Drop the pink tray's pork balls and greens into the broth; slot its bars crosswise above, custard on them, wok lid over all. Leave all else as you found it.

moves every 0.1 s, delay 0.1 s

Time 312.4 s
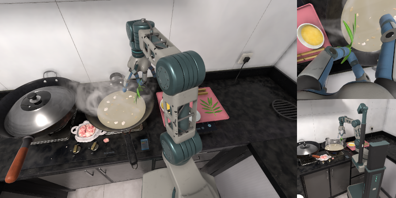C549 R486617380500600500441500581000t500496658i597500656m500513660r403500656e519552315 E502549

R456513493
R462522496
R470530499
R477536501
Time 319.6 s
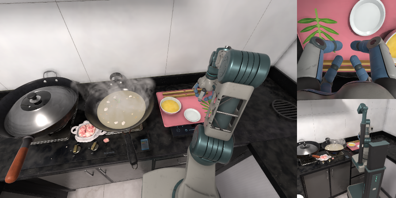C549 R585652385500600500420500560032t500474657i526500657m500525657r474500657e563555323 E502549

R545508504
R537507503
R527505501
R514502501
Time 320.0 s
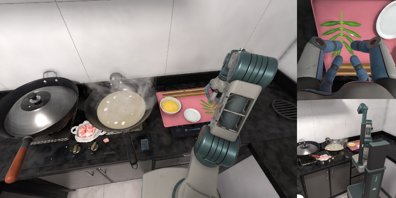C549 R603655386500600500420500560032t500474657i526500657m500526657r474500657e574560327 E502549

hold
hold
hold
hold
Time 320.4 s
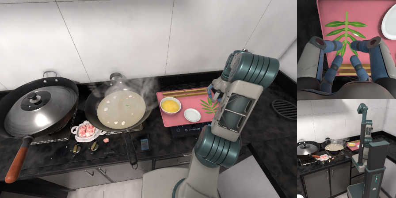C549 R605656386500600500420500560032t500474657i526500657m500526657r474500657e576561327 E502549

hold
hold
hold
hold
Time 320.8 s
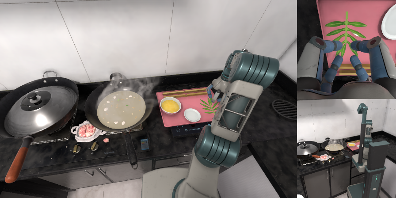C549 R605656386500600500420500560032t500474657i526500657m500526657r474500657e576561327 E502549

R498506497
R497512492500501500500
R495519487500502500500
R495524484500502500500
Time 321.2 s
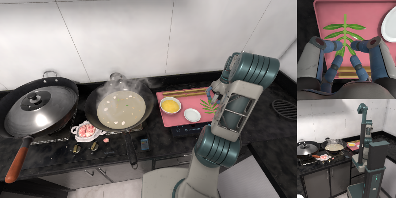C549 R604659384500600500421500561032t500474657i526500657m500526657r474500657e576560327 E502549

R494526483500502500500
R495524485500502500500
R497520491
R500516497500502500500
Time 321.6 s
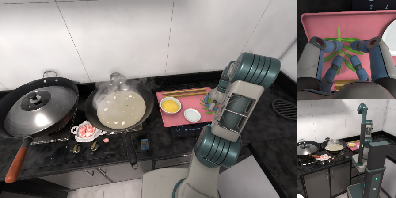C549 R602670378500600500423500563032t500474657i526500657m500526657r474500657e576560327 E502549

R506511501500506500500
R510506502500510500500
R515504501500512500500i499500500
R519504501500512500500
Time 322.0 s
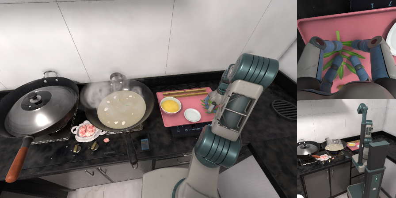C549 R604673378499600500429500571032t500475657i529500658m500526657r474500657e578562329 E502549

R520504502i495500499
R520504503i493500499
R520504503501501498500i492500499
R520503503i490500498r499500501
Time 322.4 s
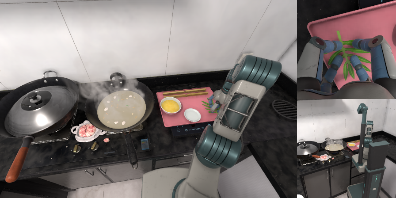C549 R611673379498600499435500576032t500474657i531500658m500526657r475500657e582564330 E502549

R517500502i489500498
R513496502501499499500t500496500i493500497m500504500r496500500
R510488501501496499500i500500499r495500500
R511482500500493499500t500495500i507500500m500505500r493500500
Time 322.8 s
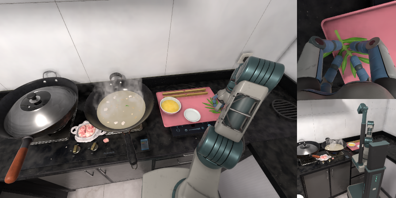C549 R617672379499600500435500576036t500472657i523500657m500528657r473500657e585566330 E502549

R516480500500489500500t500490500i514500501m500510500r489500500
R521480500500487500500t500495500i509500501m500506500r495500500
R519484500500488500500t500490500i513500500m500511500r490500500
R514489500500491500500
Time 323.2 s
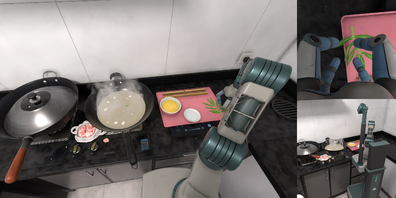C549 R624663379500600500424500565053t500464657i535500657m500536657r464500657e587565327 E502549

R507494501
hold
R500500500
R501501499
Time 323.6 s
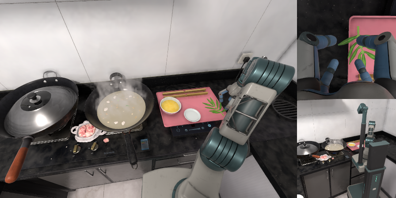C549 R627661379500600500420500560066t500457657i543500657m500543657r457500657e589565326 E502549

Ri501500501r499500500
Rt500493502i512500503m500507502r487500503
Rt500476504i535500504m500524504r462500502
Rt500460502i564500490m500537502r442500494
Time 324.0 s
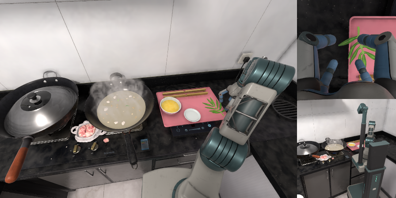C549 R627661379500600500420500560075t500453659i550500659m500547659r450500659e589565326 E502549

Rt500461498i560500484m500542498r436500480
Rt500474496i545500479r461500484
Ri521500486r480500488
Ri512500490m500506498r490500492
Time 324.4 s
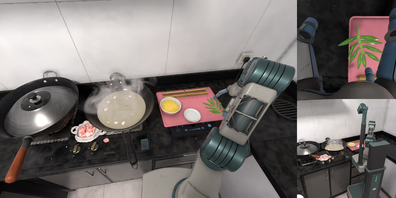C549 R627661379500600500420500560160t500409658i616500645m500590659r386500646e589565326 E502549

Ri506500495r492500493
Rt500505500m500495500r494500495
R501500499503502502500t500512500m500488500
R503500497505504505500t500511500
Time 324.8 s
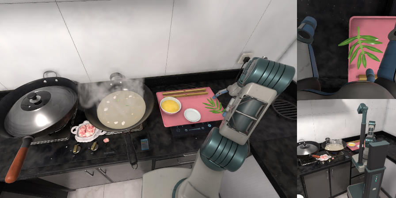C549 R627661379499600500420499561160t500410658i624500638m500590658r377500638e589565326 E502549

R506500494508506508500t500510499m500490499
R506501494510507511500t500511499m500490499
R506501493511507512500t500511500m500489500
R507501493511508512500t500512500m500488500
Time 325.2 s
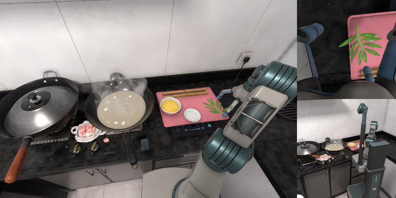C549 R629661377488598513427482566130t500426657i624500638m500576658r376500638e595565321 E502549

R507501493512508512500t500513500m500488500
R506502493512508512500t500512500m500489500
R506502493512508512500t500512500m500488500
R506502493511508512500t500512500m500488500
